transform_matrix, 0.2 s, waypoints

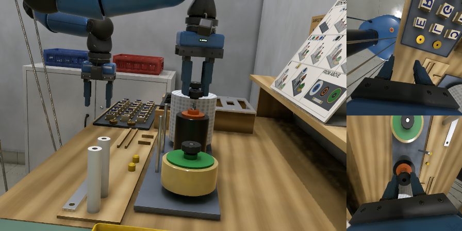R 535 -142 189, 0 0 -100, -97 -26 0, 33. L 247 106 83, -1 1 -100, 99 10 -1, 52. Base. Camera 525 -860 303, -5 97 -24, 99 7 8
right matrix: 0.256 -0.967 0.000 0.535 -0.967 -0.256 -0.003 -0.142 0.003 0.001 -1.000 0.189; gripper: 0.033
left matrix: -0.100 0.995 -0.007 0.247 0.995 0.100 0.006 0.106 0.007 -0.006 -1.000 0.083; gripper: 0.052
base: 0.000 0.000 0.000

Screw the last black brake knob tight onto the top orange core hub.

right matrix: 0.256 -0.967 0.001 0.534 -0.967 -0.256 -0.003 -0.142 0.003 -0.001 -1.000 0.187; gripper: 0.000
left matrix: -0.098 0.995 -0.008 0.247 0.995 0.098 0.007 0.106 0.007 -0.008 -1.000 0.083
